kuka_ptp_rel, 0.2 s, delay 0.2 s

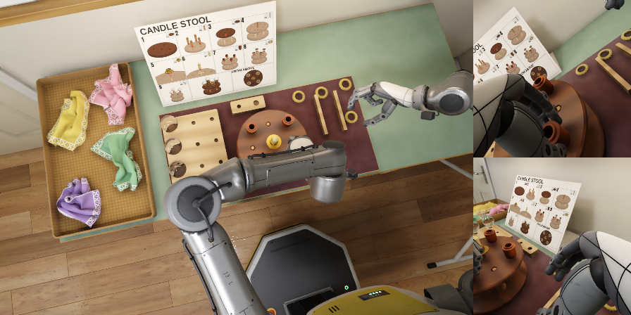R joints 47 75 -47 99 -69 45 -167, 590 -220 202, -20 54 -82, 94 34 0, 48, tips 13 19 134, 25 83 136, 6 83 135, -11 44 71. L joints 98 34 -88 111 -121 82 -78, 535 -19 145, 2 4 -100, -100 0 -2, 25, tips 15 -27 134, 26 -67 135, 7 -70 135, -11 -47 60. Torso joints 681. Base. Camera 423 217 1087, 17 -6 -98, -30 -95 0

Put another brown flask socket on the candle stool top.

L: GRIP(26.9)
L: SET_thumb({thumb_x 1.5, thumb_y 5.7, thumb_z 0.6})
L: SET_index({index_x 0.1, index_y -3.0, index_z 0.3})
L: SET_middle({middle_x 0.0, middle_y -4.1, middle_z 0.6})
